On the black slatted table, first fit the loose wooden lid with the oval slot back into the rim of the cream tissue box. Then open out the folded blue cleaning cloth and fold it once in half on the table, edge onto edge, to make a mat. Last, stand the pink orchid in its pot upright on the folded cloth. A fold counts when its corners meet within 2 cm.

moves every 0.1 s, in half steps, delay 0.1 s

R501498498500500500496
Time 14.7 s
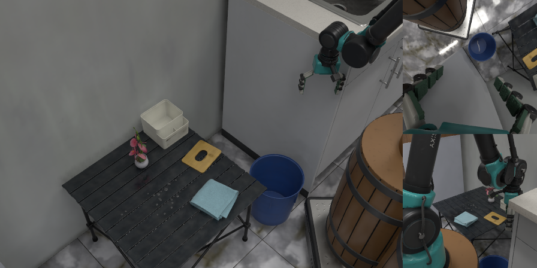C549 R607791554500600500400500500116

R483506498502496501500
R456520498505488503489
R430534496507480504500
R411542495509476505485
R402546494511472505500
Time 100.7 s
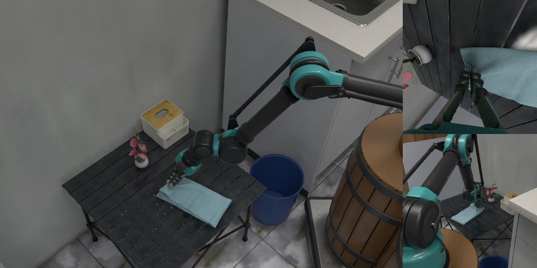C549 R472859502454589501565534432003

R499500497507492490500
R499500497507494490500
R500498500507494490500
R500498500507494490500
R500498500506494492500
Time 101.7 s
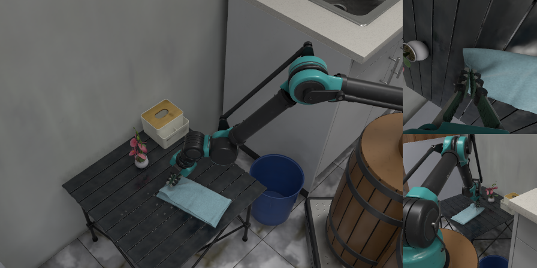C549 R471859501465593505574532441003

R491494509
R492494507
R495494504
hold
hold
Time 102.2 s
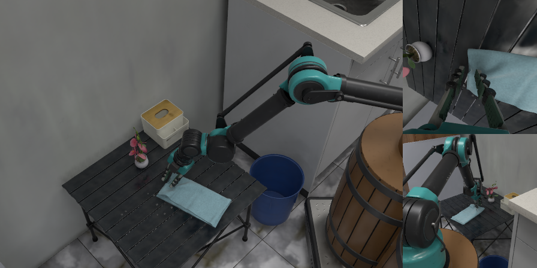C549 R469859503465593505574531441028

R501498498
hold
hold
hold
R504470497
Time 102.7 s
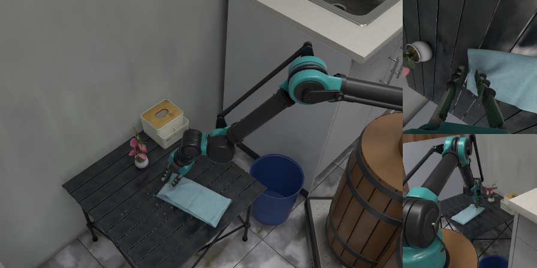C549 R469859503465593505574531441028

R505444498
R504428505494508504500
R500426513489516508505
R495434522486522509500
R492446525482526509500
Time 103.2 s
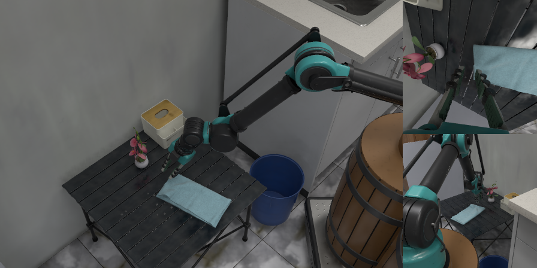C549 R469844505462592503568531434028

R489450530480530512500
R491450531480530512505
R489450530482528513500
R488452532483528511500
R485456533481528511500
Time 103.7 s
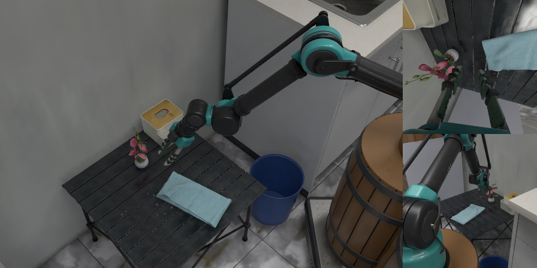C549 R466831513453588499545523414038

R480460535481528511508
R475466539481526511500
R471472539481524511500
R466478539481522511500
R465480543484522510500
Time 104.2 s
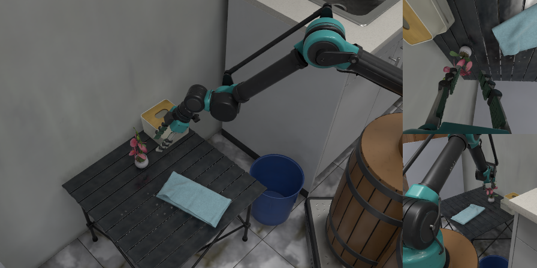C549 R460823523445583496522509403046

R469482538485518508500
R475484527487514507500
R486490518493508505500
hold
hold
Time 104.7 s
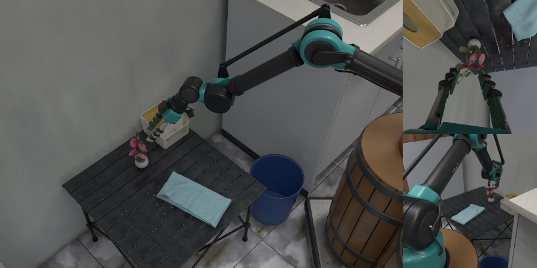C549 R453820531440580494509499400046

hold
hold
R490514497
R477532497
R471540496
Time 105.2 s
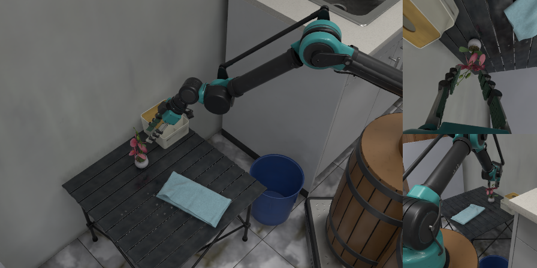C549 R452822530440580494509499400046

R475536496
R481526497
R485518499
R487516498
R489514499
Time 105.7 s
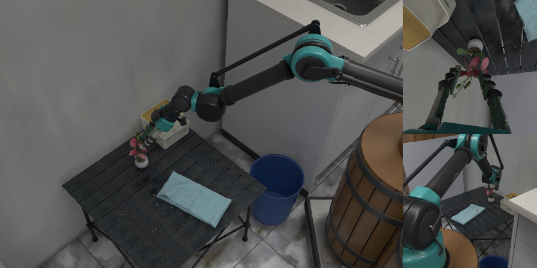C549 R445831530440580494509499400046

R494506499
hold
hold
hold
R501496498500502500490
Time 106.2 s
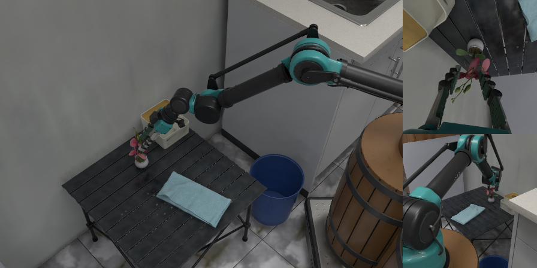C549 R444833530440580494509500400046

hold
hold
hold
R502498501
hold
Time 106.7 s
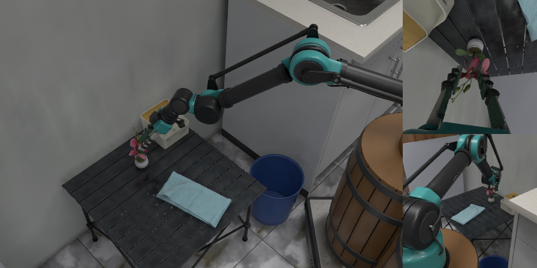C549 R444833529440580495508499400036

R502496501500500500491
hold
R501496498
hold
R501496498500500500491
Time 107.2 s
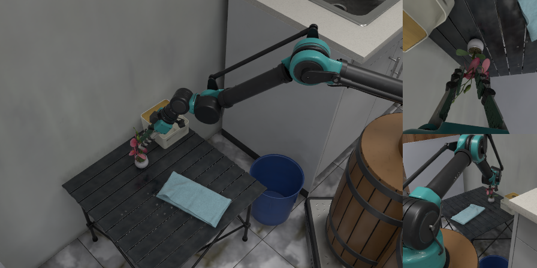C549 R444833529440580495508499400027

hold
hold
hold
R500498500500500500491
hold
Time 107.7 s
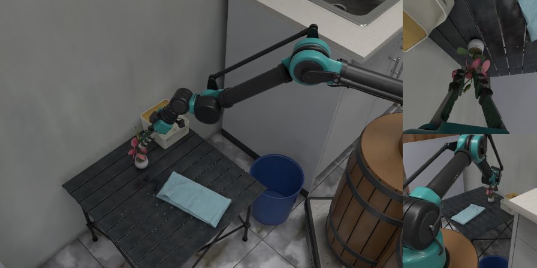C549 R444833530440580495508499400019

hold
hold
hold
hold
hold
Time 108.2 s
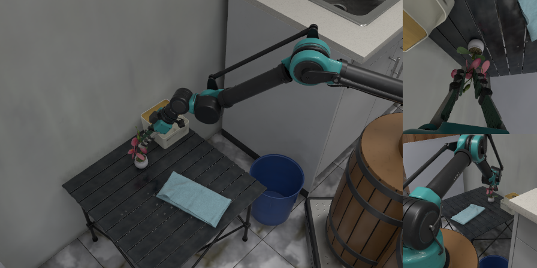C549 R444833530440580495508499400017

hold
R503488499
R504478497
R505472496
R505470496
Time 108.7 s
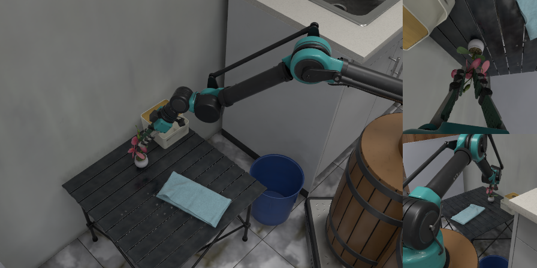C549 R444831529440580495508499400017

R505470498
R505474498
R503482499
hold
R501496498
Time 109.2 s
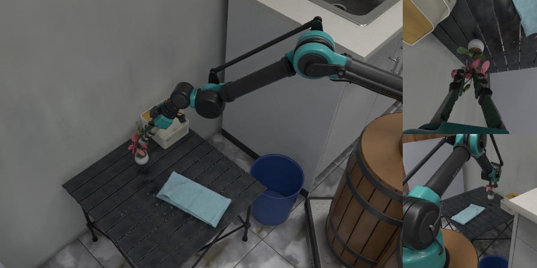C549 R445825529440580495508499400017

hold
hold
hold
R523490482
R547484466
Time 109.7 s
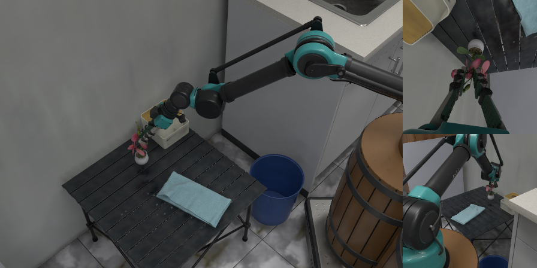C549 R445825529440580495508499400017

R565482452
R573486445
R578492441500498500500
R578496439
R579496437
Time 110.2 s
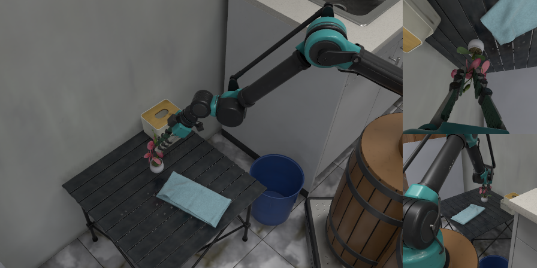C549 R464823515439579495508500400017

R581496438
R582498441
R581498438
R579498437
R578498439
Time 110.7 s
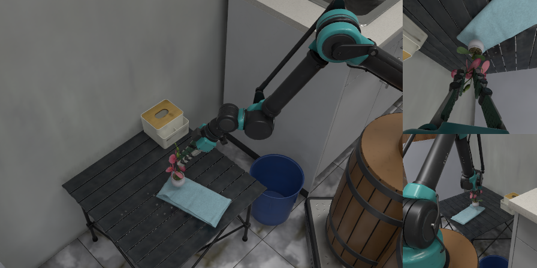C549 R485823499439579495508500400017

R574502444
R566508451
R541522467
R519534485
R504532497
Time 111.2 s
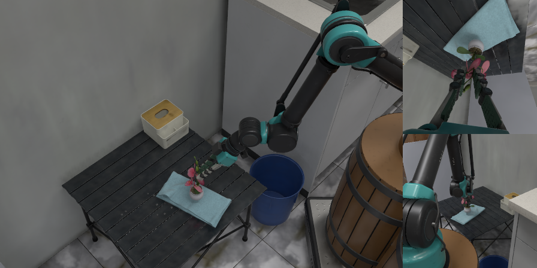C549 R500827488439579495509500400017

R500522500
hold
hold
R503498499
hold
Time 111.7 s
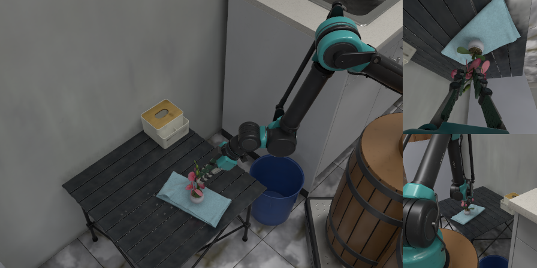C549 R500831488440580494509499400017

hold
hold
R500500500
hold
R500500500
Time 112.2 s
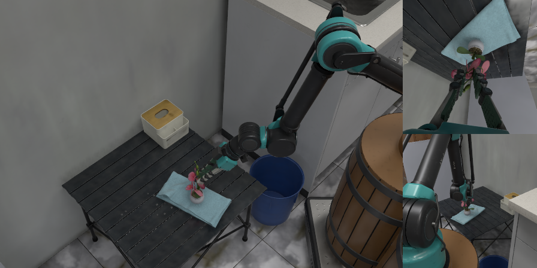C549 R500831488440580494509499400017

R501500498500500500515
R501500498500500500508
hold
hold
hold
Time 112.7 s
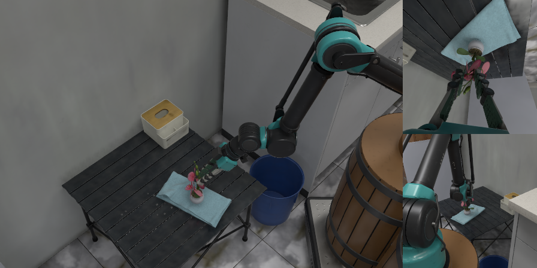C549 R500832488440580494509499400026

hold
R502496501500500500510
hold
hold
hold
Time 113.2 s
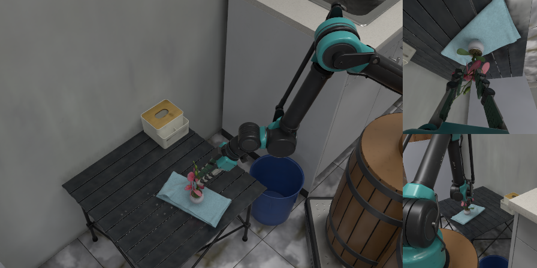C549 R500832488440580494509499400028

hold
hold
R501498498500500500511
hold
hold
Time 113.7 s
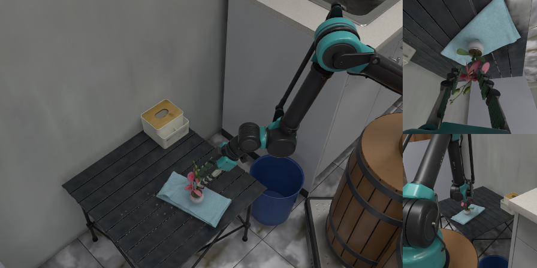C549 R500832488440580494509499400046

hold
hold
hold
R517476502
R532454503
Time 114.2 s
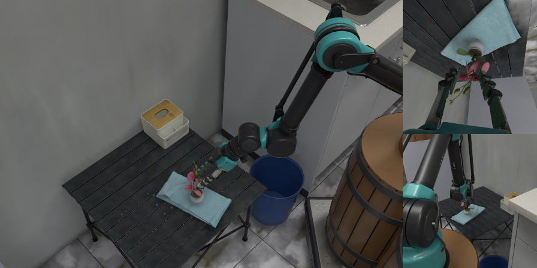C549 R500832488440580494509499400046

R543442504
R545440505
R545440517
R541442534
R536448561
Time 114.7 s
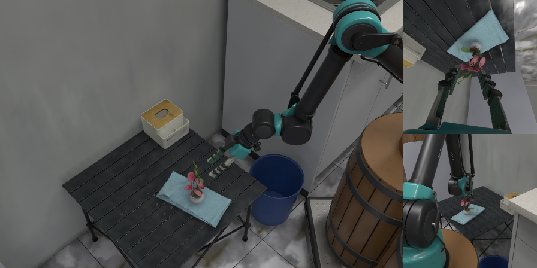C549 R512817491440580494509499400046

R532452582
R531456592
R529458592
R524464575
R518472557
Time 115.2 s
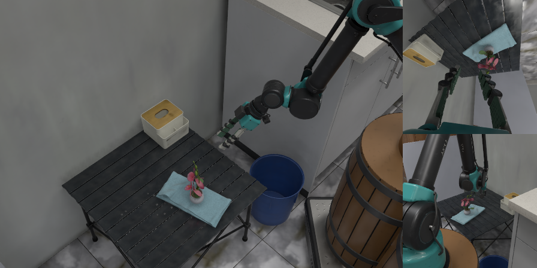C549 R520805513440580494509499400046

R510484530
R504492509
hold
hold
hold
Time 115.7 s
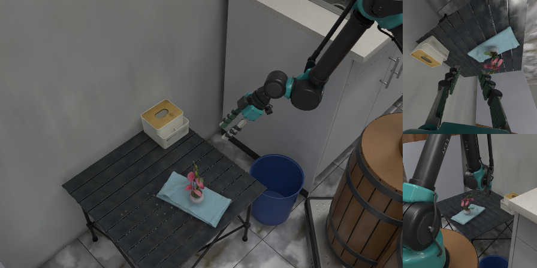C549 R521803518440580494509499400046

hold
hold
hold
R502498501
hold
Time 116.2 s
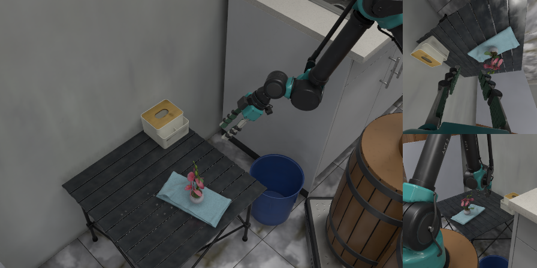C549 R521803518440580494509499400046

hold
R501496498
hold
hold
hold
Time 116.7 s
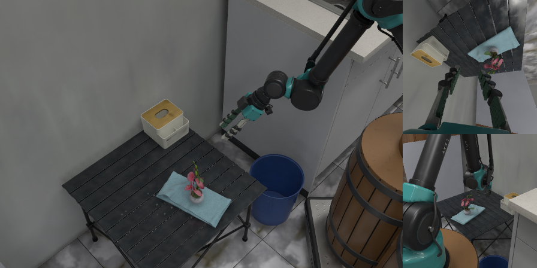C549 R521803518440580494509499400046

hold
hold
hold
hold
hold
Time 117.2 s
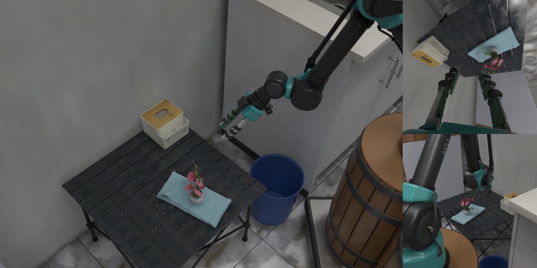C549 R521803518440580494509499400046

done
